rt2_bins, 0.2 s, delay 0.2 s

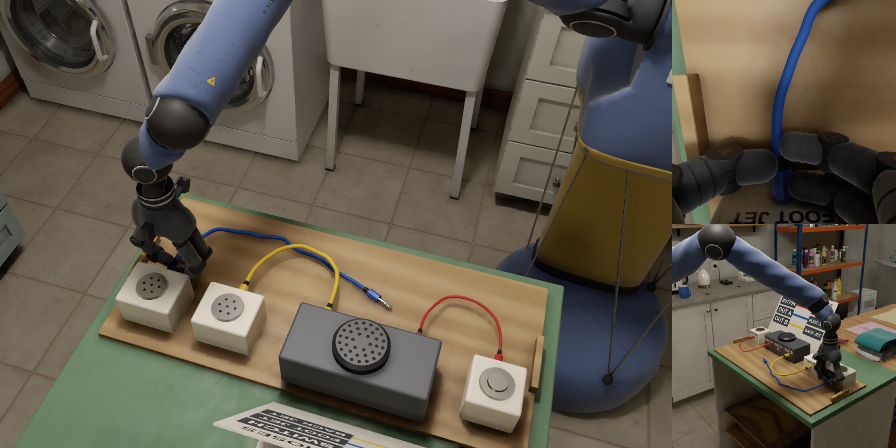R 724 -826 895, 4 0 -100, 3 100 0, 3, tips 0 -16 158, 15 6 160, -15 14 160. Base. Camera 1268 -309 1858, -60 -23 -77, -36 93 1

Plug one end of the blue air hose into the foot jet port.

0 129 128 128 128 128 128 255 128 128 128 128 128 128 128 128 128 128 128 128
